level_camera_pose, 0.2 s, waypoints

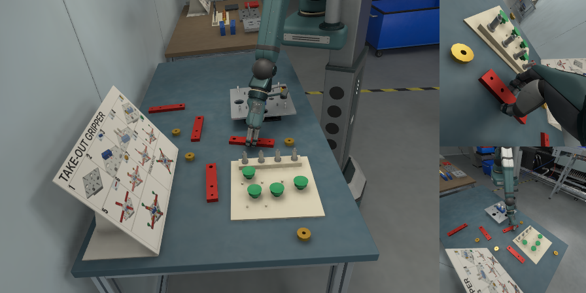R 42 625 863, -21 98 6, -26 0 -97, 31, tips 15 20 124, 24 66 126, 6 66 125. Base. Camera 642, -7 59 80, 99 11 0
R511656466479598506474500403031t500500500i500500500m500500500 B500500500

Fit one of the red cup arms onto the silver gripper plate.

R510657466480598506474501403028t500502499i500495500m500500499
